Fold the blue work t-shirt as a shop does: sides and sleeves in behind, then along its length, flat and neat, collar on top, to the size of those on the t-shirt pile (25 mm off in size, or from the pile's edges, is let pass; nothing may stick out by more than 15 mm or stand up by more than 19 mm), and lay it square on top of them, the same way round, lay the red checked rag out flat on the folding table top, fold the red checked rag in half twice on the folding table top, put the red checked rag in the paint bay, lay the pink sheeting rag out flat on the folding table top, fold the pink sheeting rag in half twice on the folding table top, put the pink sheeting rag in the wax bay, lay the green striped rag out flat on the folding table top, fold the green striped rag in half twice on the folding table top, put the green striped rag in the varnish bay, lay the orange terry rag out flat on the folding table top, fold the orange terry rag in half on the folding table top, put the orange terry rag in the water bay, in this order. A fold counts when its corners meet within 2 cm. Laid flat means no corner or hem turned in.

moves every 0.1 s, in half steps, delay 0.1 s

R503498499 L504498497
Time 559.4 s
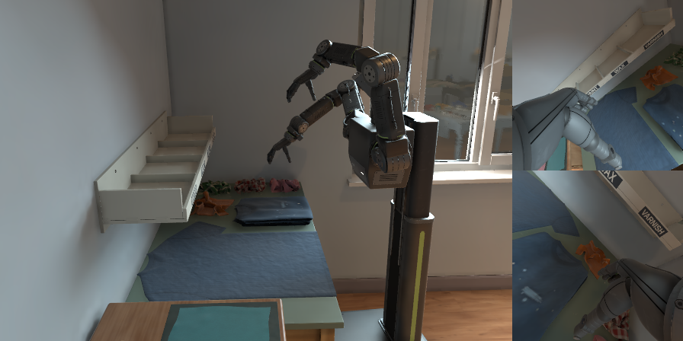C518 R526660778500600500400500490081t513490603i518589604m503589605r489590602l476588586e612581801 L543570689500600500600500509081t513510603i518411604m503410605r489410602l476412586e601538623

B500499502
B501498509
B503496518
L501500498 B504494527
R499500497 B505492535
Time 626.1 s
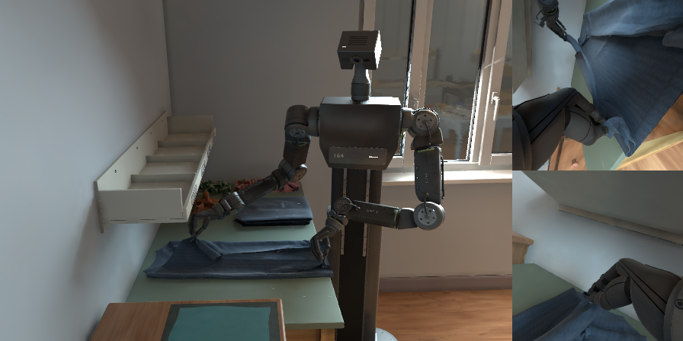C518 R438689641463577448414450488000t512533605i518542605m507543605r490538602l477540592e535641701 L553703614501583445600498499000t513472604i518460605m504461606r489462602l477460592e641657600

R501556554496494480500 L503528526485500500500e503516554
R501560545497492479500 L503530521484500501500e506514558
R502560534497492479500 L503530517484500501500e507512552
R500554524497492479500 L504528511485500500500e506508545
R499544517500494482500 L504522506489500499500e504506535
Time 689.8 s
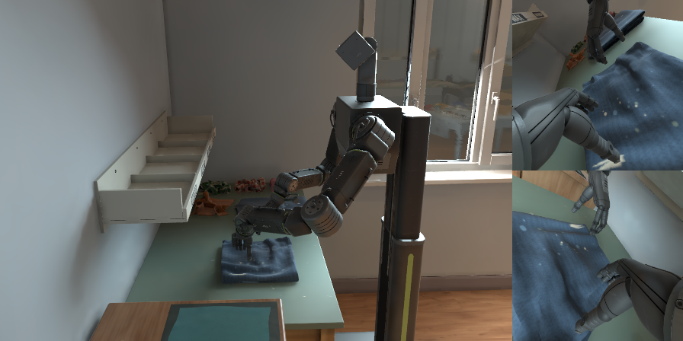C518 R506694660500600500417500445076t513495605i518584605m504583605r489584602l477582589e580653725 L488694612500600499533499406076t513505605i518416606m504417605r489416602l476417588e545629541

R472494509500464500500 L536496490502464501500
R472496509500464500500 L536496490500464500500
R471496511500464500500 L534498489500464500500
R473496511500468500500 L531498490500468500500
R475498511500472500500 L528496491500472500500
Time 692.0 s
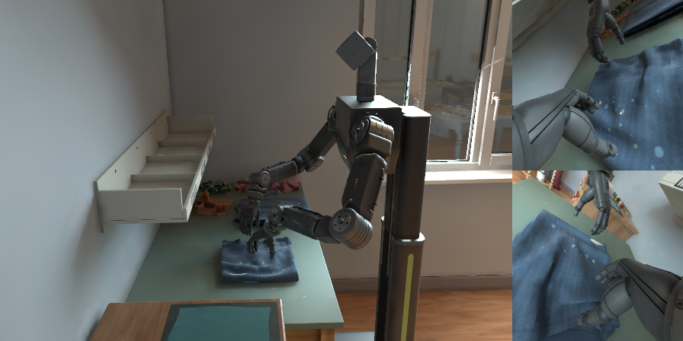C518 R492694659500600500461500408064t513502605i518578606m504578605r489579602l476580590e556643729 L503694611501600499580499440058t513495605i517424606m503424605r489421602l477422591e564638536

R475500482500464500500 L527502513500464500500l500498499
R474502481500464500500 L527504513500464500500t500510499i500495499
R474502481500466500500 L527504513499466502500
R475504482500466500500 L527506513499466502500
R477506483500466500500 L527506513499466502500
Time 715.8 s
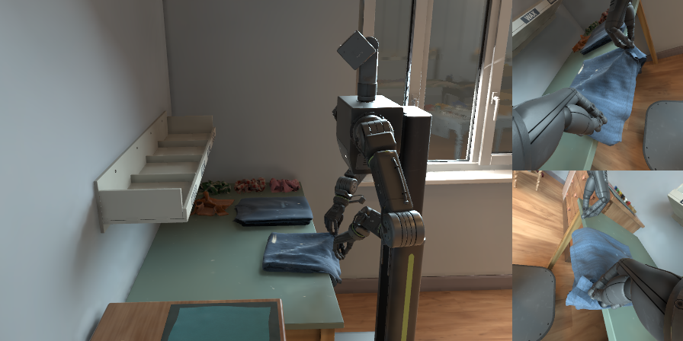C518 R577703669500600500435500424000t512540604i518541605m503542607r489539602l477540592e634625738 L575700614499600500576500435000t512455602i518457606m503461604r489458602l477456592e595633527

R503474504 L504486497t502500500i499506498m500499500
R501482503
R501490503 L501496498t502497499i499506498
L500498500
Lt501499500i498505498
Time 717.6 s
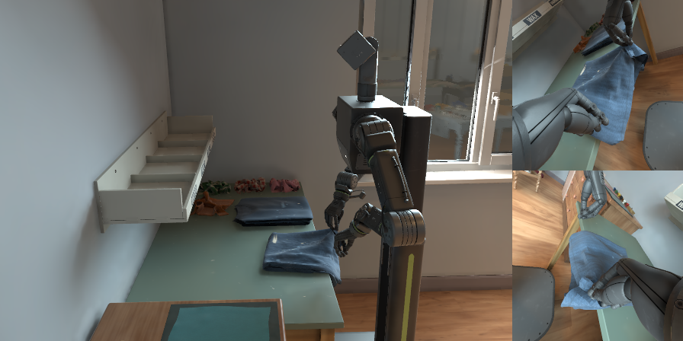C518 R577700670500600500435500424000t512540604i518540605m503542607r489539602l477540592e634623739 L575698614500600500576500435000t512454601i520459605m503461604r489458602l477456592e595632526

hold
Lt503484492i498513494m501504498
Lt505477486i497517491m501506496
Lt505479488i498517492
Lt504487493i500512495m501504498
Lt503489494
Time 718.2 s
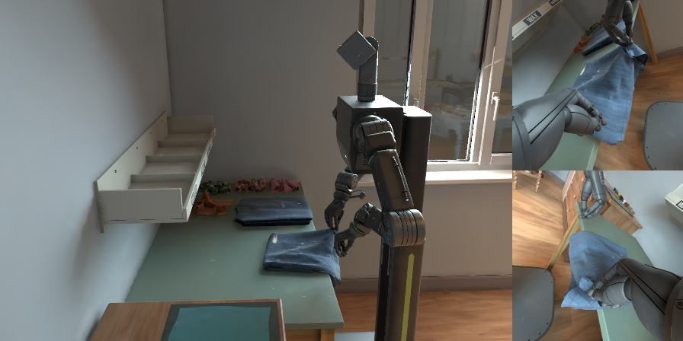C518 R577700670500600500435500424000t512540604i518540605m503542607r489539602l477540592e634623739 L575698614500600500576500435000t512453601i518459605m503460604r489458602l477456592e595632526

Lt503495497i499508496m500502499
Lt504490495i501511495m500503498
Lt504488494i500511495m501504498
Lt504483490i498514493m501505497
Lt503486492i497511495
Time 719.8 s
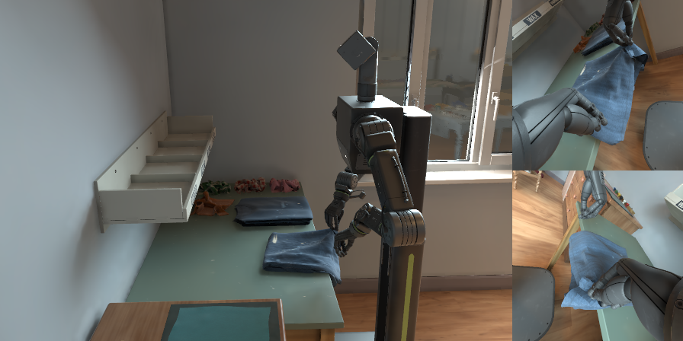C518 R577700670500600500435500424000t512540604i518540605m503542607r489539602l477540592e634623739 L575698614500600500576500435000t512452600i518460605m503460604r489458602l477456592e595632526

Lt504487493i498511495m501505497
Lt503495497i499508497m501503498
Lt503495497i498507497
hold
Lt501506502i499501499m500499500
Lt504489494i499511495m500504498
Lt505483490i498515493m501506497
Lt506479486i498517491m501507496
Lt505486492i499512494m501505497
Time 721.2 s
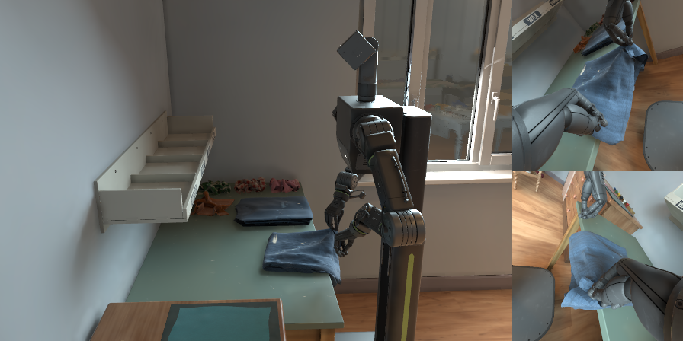C518 R577700670500600500435500424000t512540604i518540605m503542607r489539602l477540592e634623739 L575698614500600500576500435000t510450598i517463603m502461604r489458602l477456592e595632526

Lt505489494i498509496m502504498
Lt505489494i499509496
Lt504492495i499508496m502504498
Lt501509504i499500500m500499501
Lt503496498i499507497m500503498
Lt505486492i500511494m501506496
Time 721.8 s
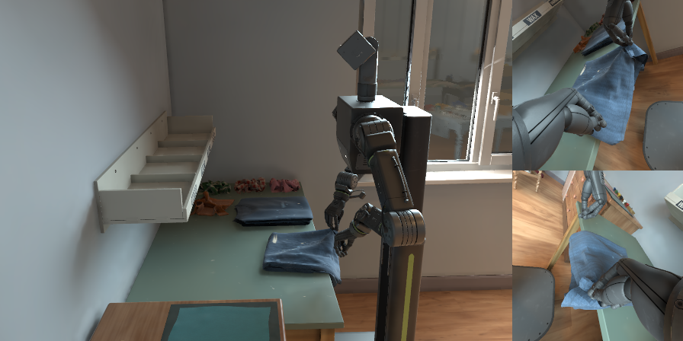C518 R577700670500600500435500424000t512540604i518540605m503542607r489539602l477540592e634623739 L575698614500600500576500435000t511450599i517462604m503460604r489458602l477456592e595632526

Lt504493496i499508496m501504497
Lm501504498
Lt505487492i499511494m501506497
Lt506482488i500513493m501508496
R500502500
R500506500 Lt505485490i499511494m501507496
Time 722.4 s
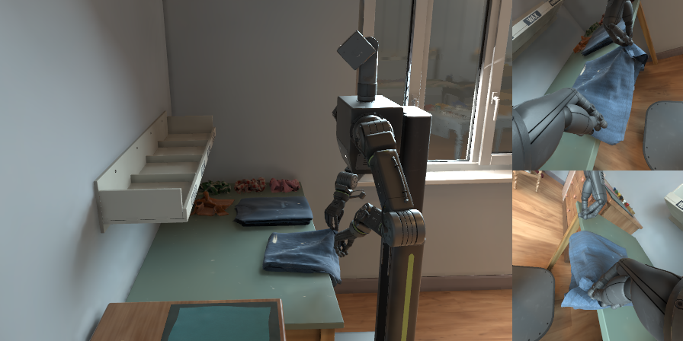C518 R577700670500600500435500424000t512540604i518540605m503542607r489539602l477540592e634623739 L575698614500600500576500435000t513449598i518463604m505462603r489458602l477456592e595632526

R500512500 Lt504484489i498513493
R502518501
R502524501
R504530502
R501532503
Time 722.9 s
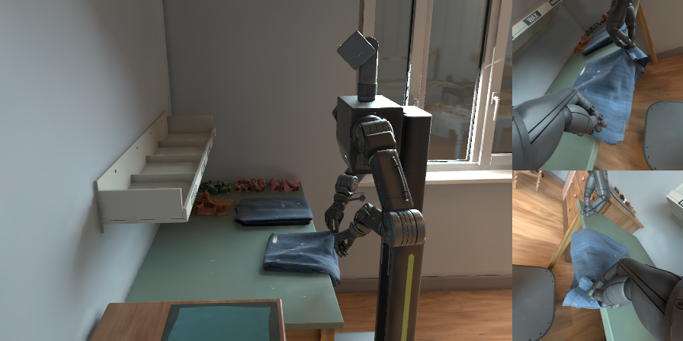C518 R578704670500600500435500424000t512540604i518540605m503542607r489539602l477540592e634625738 L575698614500600500576500435000t513448598i518463604m505464602r489458602l477456592e595632526

R501532503t505532481
R502528501
R502522501
R500516500
hold
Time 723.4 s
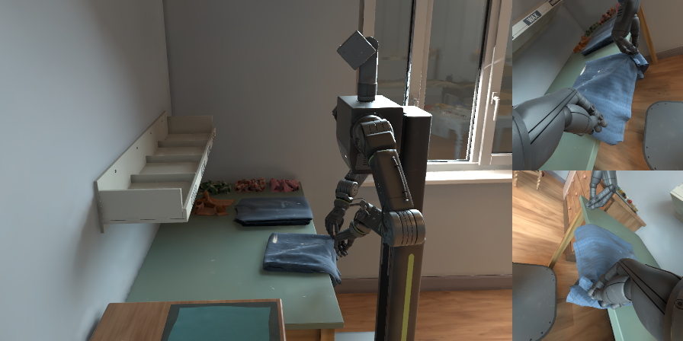C518 R578709670500600500435500424000t512541604i518540605m503543607r489539602l477540592e633627737 L575698614500600500576500435000t513448598i518463604m505464602r489458602l477456592e595632526

hold
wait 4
Rt505528483i497484492m502488493r500502500l499502500 Lt503488492i498510494m499501499r500498500l499498500
Rt502508496i499500499m500502498r499510501l497510502 Lt501507502i500496501m499489503r500492501l498492501
Rt501480501i500520502m500518499r499526501l497524502 Lt500529507i501475504m499472505r499477501l499478501
Rt501467502i500526501m502527499r500528500l501530500 Lt500542507i501467503m499466504r500474500l500475500
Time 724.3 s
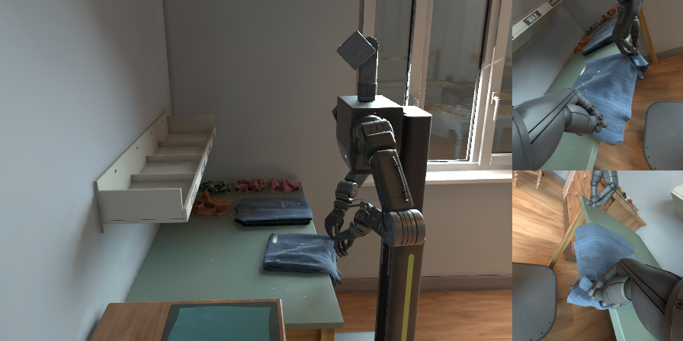C518 R578710670500600500435500424000t512541603i518546606m501548607r488549603l474550594e633627737 L575698614500600500576500435000t512448597i518460604m504461600r489449603l475447593e595632526

Rt502465501i500524500m502523499r501518499 Li501471502m499468505
Rt500479500i499515499r502509499 Li502472503r501490499l501490498
Rt500492499i499507499m501505499r501505499 Lt501534506i500480502l501496499
Rl500502499 Lt501512500i498493499m501496500
Lt501505500i498496500
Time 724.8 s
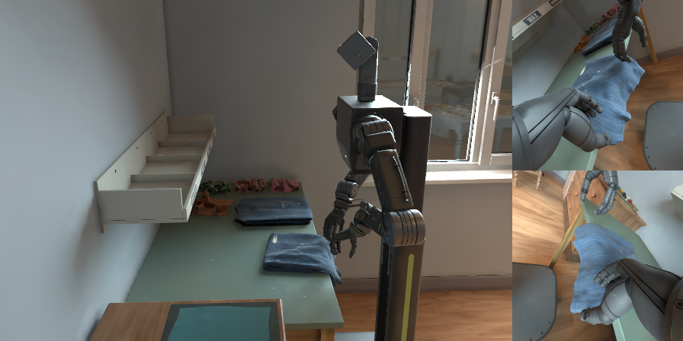C518 R578710670500600500435500424050t513508605i518570606m503571605r490569602l477572592e633627737 L575698614500600500576500435044t512488604i519434605m503430605r490429603l477427592e595632526

R500500500r500501500l500500499
hold
hold
hold
hold
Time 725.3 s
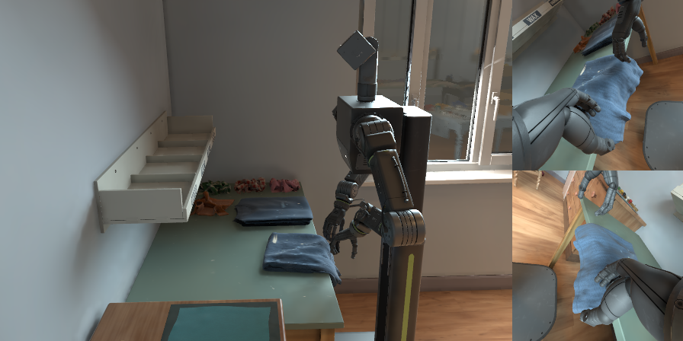C518 R578710670500600500435500424051t513508605i518571606m503571605r490571602l477572591e633627737 L575698614500600500576500435050t513492605i518430606m504429605r490429603l477427592e595632526

hold
hold
hold
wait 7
R502494501 L497500501
R502488501 L497498501
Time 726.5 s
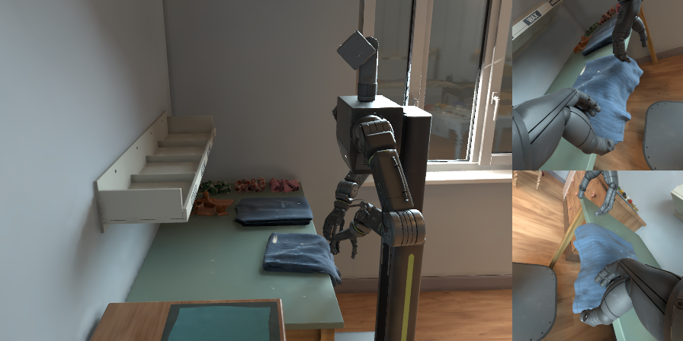C518 R578709670500600500435500424051t513508605i518571606m503571605r490571602l477572591e633627737 L575698614500600500576500435050t513492605i518430606m504429605r490429603l477427592e595632526

R504476502 L495494502
R504464502 L493488501
R504450502 L486484502
R504442502500502500500 L479482503
R496442500499504502500 L464482505502498501500
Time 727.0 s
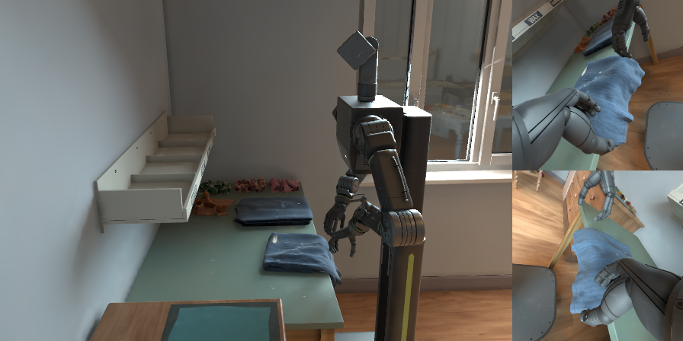C518 R579700671500600500435500424051t513508605i518571606m503571605r490571602l477572591e635622739 L573695614500600500576500435050t513492605i518430606m504429605r490429602l477427592e594632526

R487446500496506503500 L453480507503496504500
R471458500496512505500 L444482507505492504500
R458468500495518506500 L438484506506490507500
R447476500494522508500 L437488508507486510500
R440482501492524512500 L437490508507484512500
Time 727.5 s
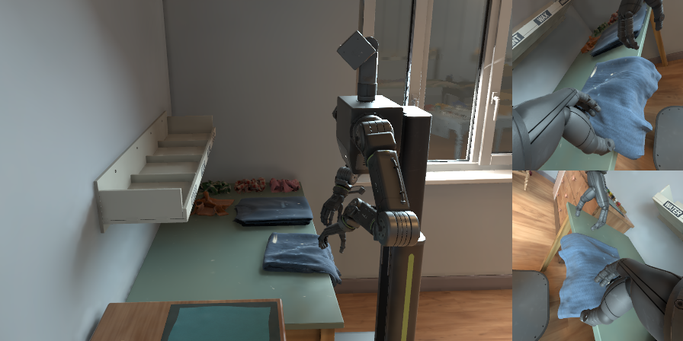C518 R572693670496600497427495432051t513508605i518571606m503571605r490571602l477572591e637621737 L561692616495600503580506440050t513492605i518430606m504429605r490429603l477427592e591633527

R435486498490526511500 L438492511507482512500
R434492500490526511500 L438492511508482511500e485516513
R438496500490524511500 L444494511508484511500e485516513
R446500501493520510500 L452496508507486510500
R458500500494516508500 L464498507506490507500
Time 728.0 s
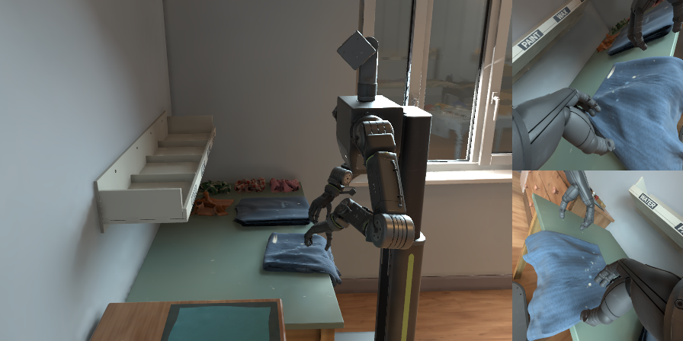C518 R560691670488599492418486444051t513508605i518571606m503571605r490571602l477572591e639627730 L550691618488599507585514449050t513492605i518430606m504429605r490429602l477427592e588636529

R471500500496512505500 L475498506504492506500
hold
R493498501499504502500 L493500501
hold
hold
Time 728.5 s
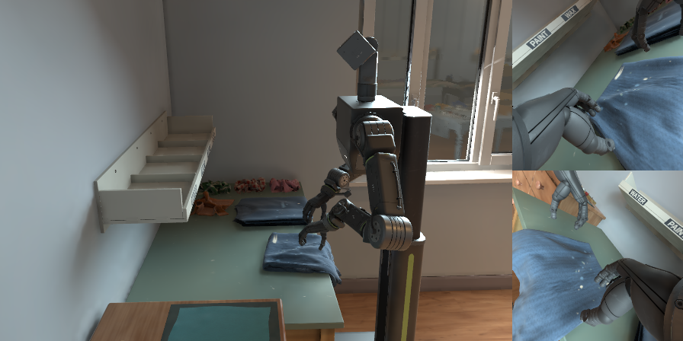C518 R556691670486599491416483449051t513508605i518571606m503571605r490571602l477572591e639629727 L546691618485599508586517452050t513492605i518430606m504429605r490429603l477427592e588638530

hold
R491500500499502502500 L492500503500498500500
R479498501499504502500 L480500504501496503500
R463498505500508504500 L460498506503490504500
R448498507499512506500 L444500507504486506500
R432500508498516510500 L427500510503482508500
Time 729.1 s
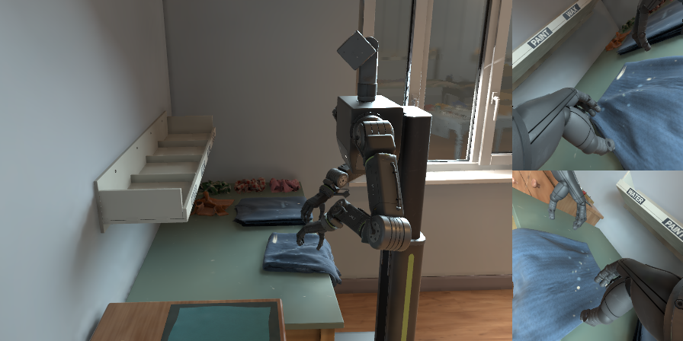C518 R552691670484598491414482452051t513508605i518571606m503571605r490571602l477572591e638632725 L542691619484598508588518455050t513492605i518430606m504429605r490429603l477427592e587640532

R418502510495518511500 L414504513504478511500
R412504510495520511500 L407504514503476512500e471532544
R407504510495520511500 L403504514503476512500
R405504509497522512500 L404506512503476512500
R405506509497520512500 L405508511504478511500
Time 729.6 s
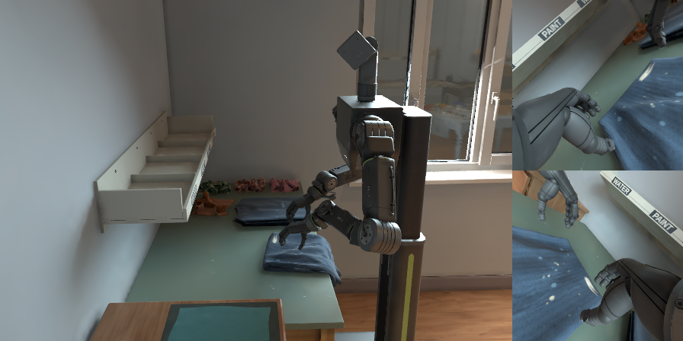C518 R533692672475596491410473465051t513508605i518571606m503571605r490571602l477572591e630643718 L522692621474596507592527471050t513492605i518430606m504429605r490429603l477427592e581646541

R405510509497520512500 L405510509504478511500
R405516509498518510500 L406514507504480511500
R410528509498514508500 L414526504503484508500e464518543
R421540509499510506500 L423538504501488507500e467514538
R443552509 L446552501
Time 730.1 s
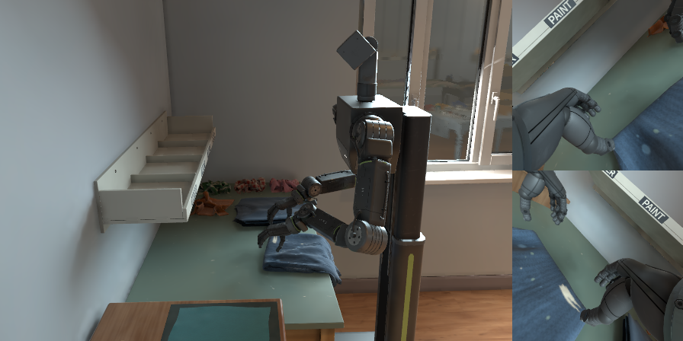C518 R515695674468595492409467476051t513508605i518571606m503571605r490571602l477572591e618653709 L504695623468595506593532484050t513492605i518430606m504429605r490429603l477427592e574651550

R466558506 L468556503
R485552504 L488550501
R495540502 L497538501
R499524502 L502522501
hold
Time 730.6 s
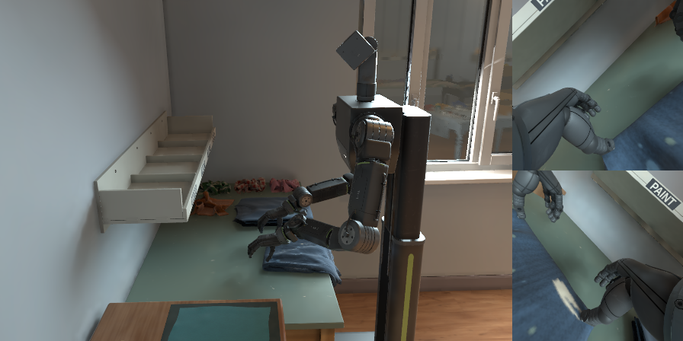C518 R509706675467594493409466477051t513508605i518571606m503571605r490571602l477572591e613655707 L498705623467594505593534485050t513492605i518430606m504429605r490429603l477427592e573653555

hold
hold
Rt500501500
hold
hold
hold
hold
L503498499
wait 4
R503500499 L502500501
R503502499 L502502501
hold
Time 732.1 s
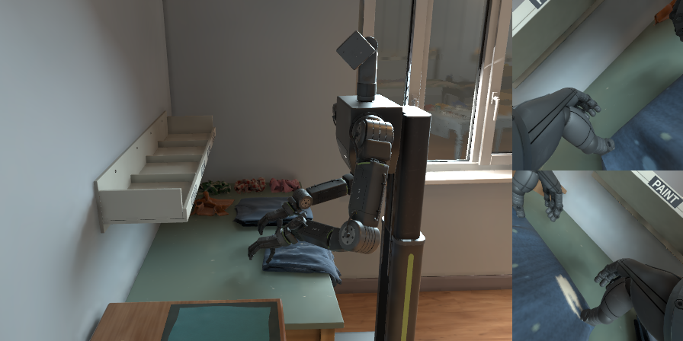C518 R509707675467594493409466477050t513508605i518571606m503571605r490571602l477572591e612655707 L499706623467594505593534485050t513492605i518430606m504429605r490429603l477427592e574653555

R502502501 L500502500
R502502501 L500502500
L500502500
R502502501 L502502501
L503502499
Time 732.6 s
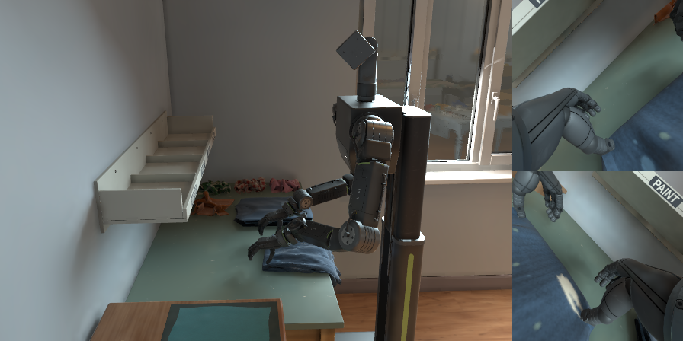C518 R509707675467594493409466477050t513508605i518571606m503571605r490571602l477572591e612655707 L499707623467594505593534485050t513492605i518430606m504429605r490429603l477427592e573653555

Rt500499500 L503502499
hold
R500502500 L500502500
L500502500
L502504501
hold
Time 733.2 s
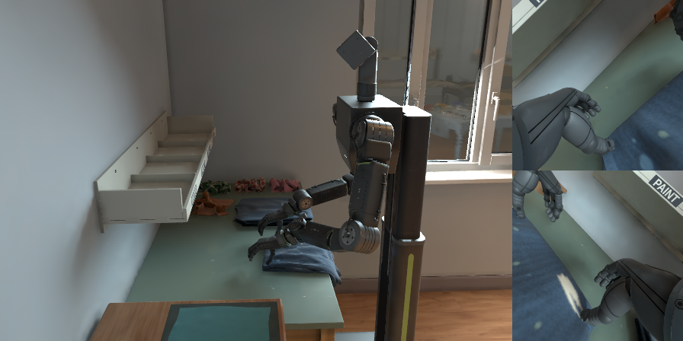C518 R509708675467594493409466477050t513508605i518571606m503571605r490571602l477572591e612655707 L499707623467594505593534485050t513492605i518430606m504429605r490429603l477427592e574653555

hold
Lt500501500
L500502500
hold
L500500500
hold
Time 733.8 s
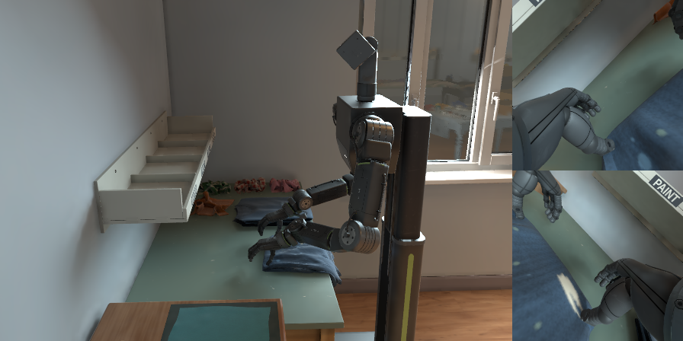C518 R509708675467594493409466477050t513508605i518571606m503571605r490571602l477572591e612655707 L499708623467594505593534485050t512492605i518430606m504429605r490429603l477427592e574653556

L502498501502500501500
Rt500499499
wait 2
Rt500499500
L501500498
R499500497t500499501 Lt501500500
R497500496 L499502497500498500500
R492500494500498500500 L498502495
R487502494498496499500 L496502494500496500500
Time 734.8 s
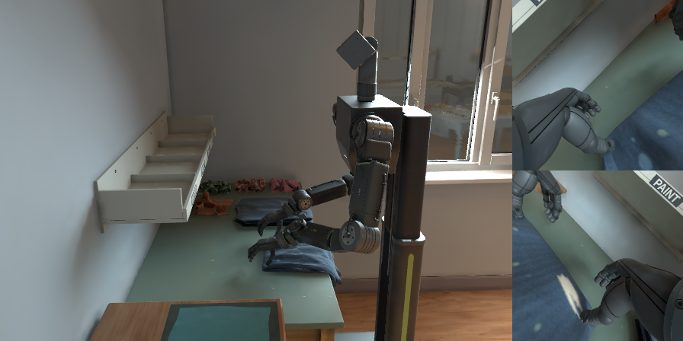C518 R508708674467594493409466477051t512507604i518571606m503571605r490571602l477572591e612656706 L498708622467594505593534486050t513492605i518430606m504429605r490429603l477427592e574653556

R484502492497494501500 L493500490500494500500
R480500491499494502500t500501500 L493500488500494500500t499500500
R477500487499494502500 L493500488500494500500
R477500487500494500500 L493502486499494502500
R477500487500492500500t500502500 L493502488499492502500t498499500
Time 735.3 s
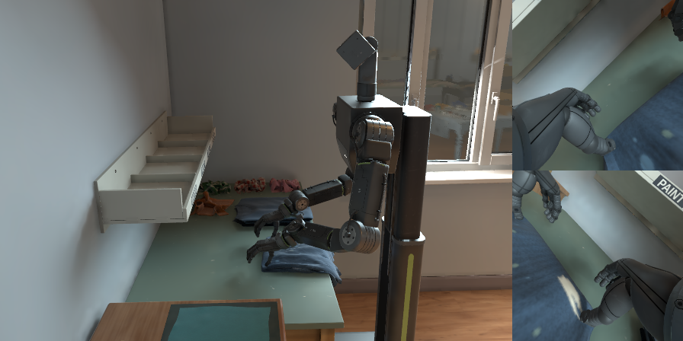C518 R504708672467594491410466473051t512507604i518571606m503571605r490571602l477572591e606657708 L497708620466594504594534490050t514492605i518430606m504429605r490429603l477427592e574653555

R476502489500492500500 L493502488
R476500489500492500500 L493500488500492500500
R476500489t500502500 L493500488500494500500
R477500487498494499500 L492502485500492500500
R477500487497494501500 L492502485500494500500
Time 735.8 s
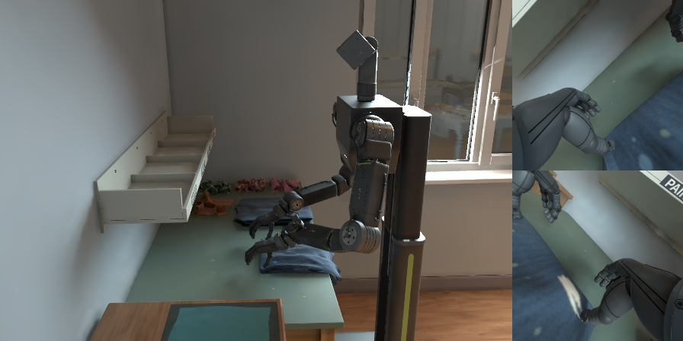C518 R499708670468594489411466469051t513508604i518571606m503571605r490571602l477572591e600657710 L495708617467594502594534495050t513492605i518430606m504429605r490429603l477427592e574653556

R477500487499492502500 L493502488500494500500
R476500489499492502500 L493500488499494502500
R478500490500494500500 L493500488499494502500t498500500
R480500491500494500500 L494500489499494502500
R486500491 L495502491
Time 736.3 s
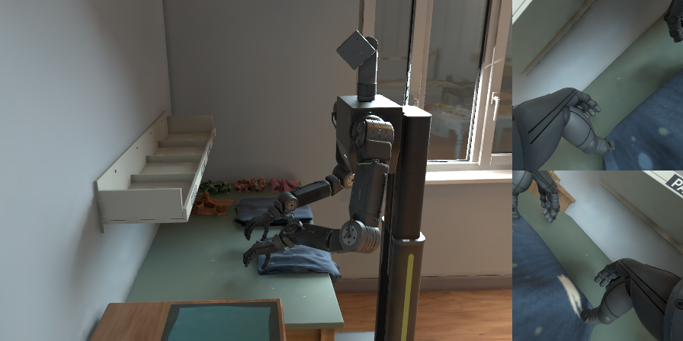C518 R494708667468594487413466465050t513508604i518571606m503571605r490571602l477572591e593658712 L494708615466594501594534499050t512492604i518430606m504429605r490429603l477427592e574653556

R492500494 L496502494500496500500
hold
R498500499
L500500500
Lt499500500
hold
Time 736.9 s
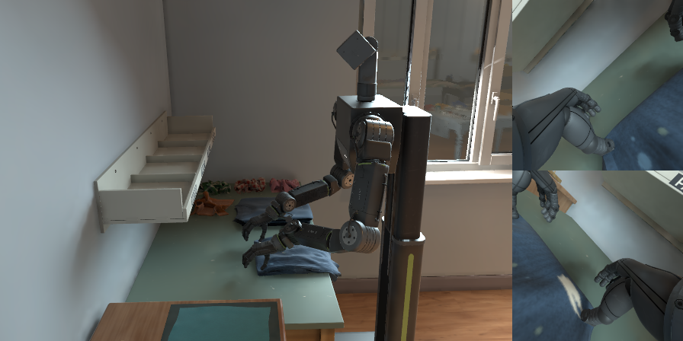C518 R493708667469594487413466464050t513508604i518571606m503571605r490571602l477572591e592658713 L493708614467594500594533501050t512492604i518430606m504429605r490429603l477427592e574653556

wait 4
R501494498 L500494500
R499484497 L501486498
R501472498 L500472500
R503460499 L502460501
R511450501501500498500 L511448501500504500500t500501500
R520444500t500499500 L521442499499508497500t501500500
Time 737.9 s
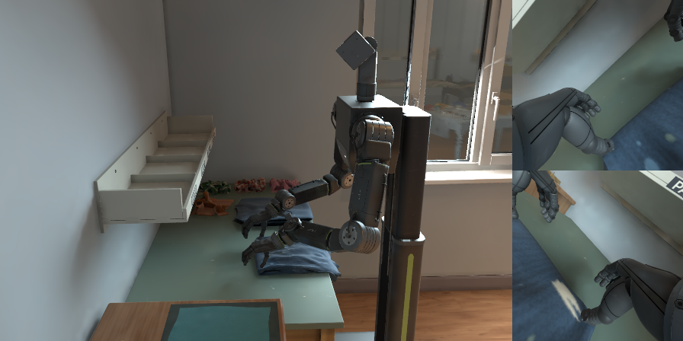C518 R493704667469594487413466464050t513509604i518571606m503571605r490571602l477572591e593657714 L493704614467594500594533501050t512492604i518430606m504429605r490429603l477427592e574653554

R532448502501500494500 L535444496498514495500
R545454503502500490500 L547452498497518492500
R553464505505500489500 L556462498498522490500e505472447
R559472506506500487500 L561470497499524488500
R565478504506500487500 L564476495498526486500
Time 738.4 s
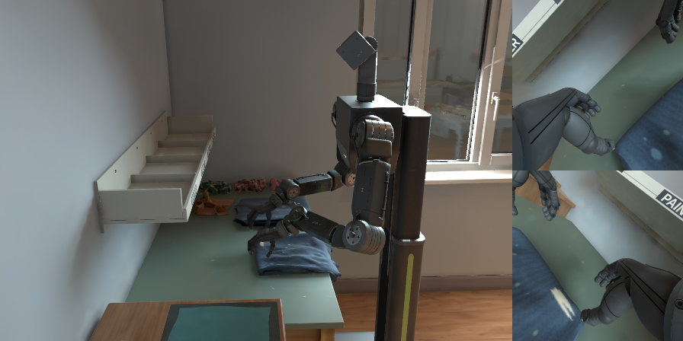C518 R502694668475596489411472464050t513508604i518571606m503571605r490571602l477572591e599656717 L503693614472596503595528488050t512492604i518430606m504429605r490429602l477427592e576648545

R566482504506502487500 L566482496498528486500
R562488505506502487500 L563488496498526486500
R555494506503502488500 L556494498499522488500
R542498504502500490500 L545498499498518490500
R531500504 L533498500499514493500
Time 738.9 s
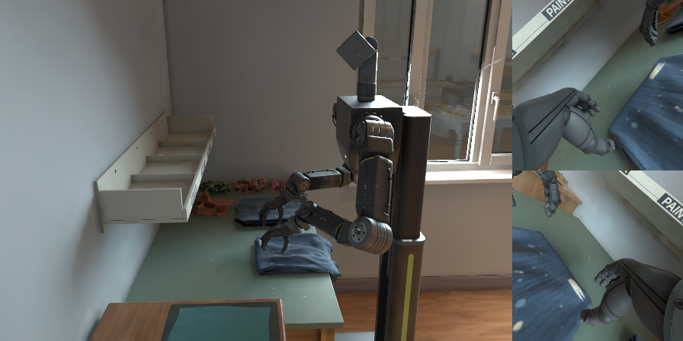C518 R514692669483598493409481464050t513508604i518571606m503571605r490571602l477572591e607654718 L515691613481598505594520471050t512492604i518430606m504429605r490429602l477427592e578642536

R517500501502500496500
R508500502
hold
L502500501
hold
hold
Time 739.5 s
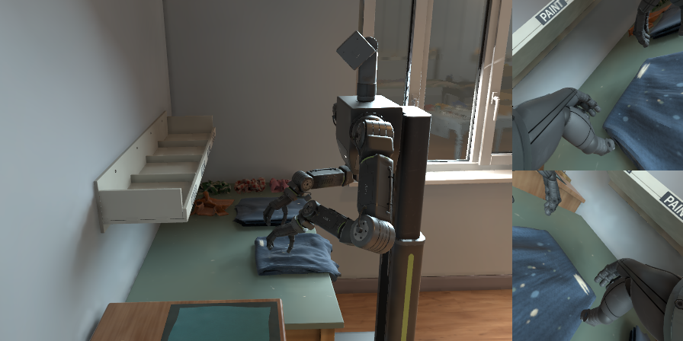C518 R516692669484599494408483464050t513508604i518571606m503571605r490571602l477572591e609653718 L517691613483598506593518468050t512492604i518430606m504429605r490429602l477427592e578641535

B498500500
B490499500
B480498500
B469498501
B459497501
B449496501
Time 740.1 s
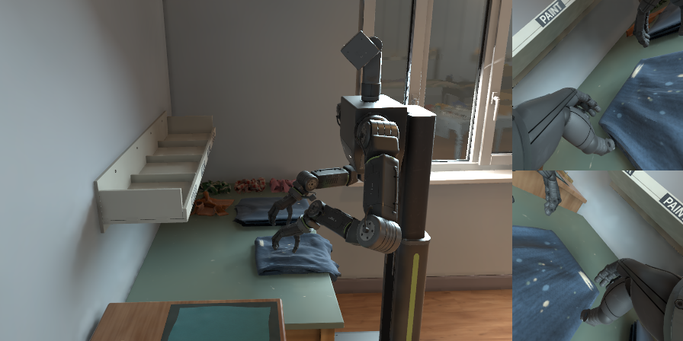C518 R526692670485599494408483464050t513508604i518571606m503571605r490571602l477572591e621653719 L526691614483598506593517468050t512492604i518430606m504429605r490429602l477427592e591641536

B442496501
B437496501
B434495501
B432495501
B432495501
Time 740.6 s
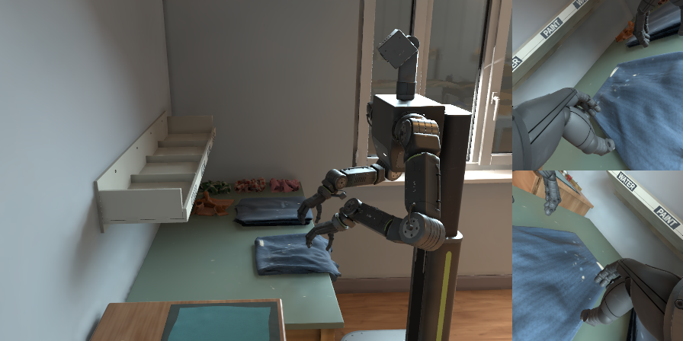C518 R562692672484599494408483463050t513508604i518571606m503571605r490571602l477572591e654653722 L563691616483598506593518468050t512492604i518430606m504429605r490429602l477427592e624641539

B434495501
B437495501
R500500500 B442496501
B450496501
B458497500
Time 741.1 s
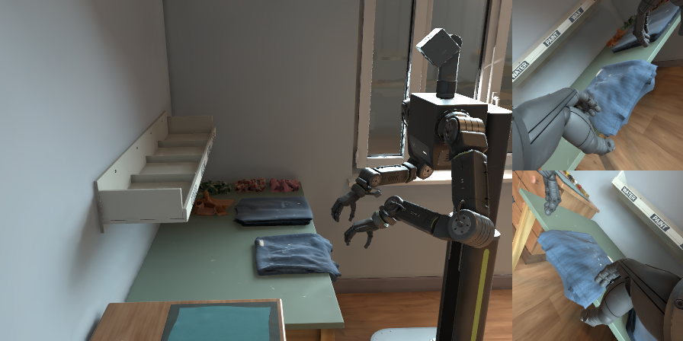C518 R592692674484598493409483463050t513508604i518571606m503571605r490571602l477572591e685653725 L593691619483598505593518469050t512492604i518430606m504429605r490429602l477427592e656641541

B468498500
B478499500
B489499501
hold
hold
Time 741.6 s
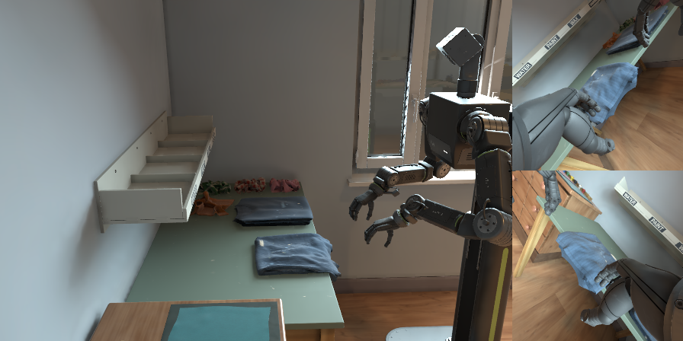C518 R604691675484599493409483463050t513508604i518571606m503571605r490571602l477572591e696653725 L606691620483598505593518469050t512492604i518430606m504429605r490429603l477427592e667641542

hold
hold
hold
R504502500498502504500t500496500i500504500m500504500r500504500l500504500 L504502500501500503500t500504500i500496500m500496500r500496500l500497500
R502506501497502507500t500490500i500510500m500509500r500510500l500509498 L501506498501498507500t500510500i500490500m500490500r500490500l500494498
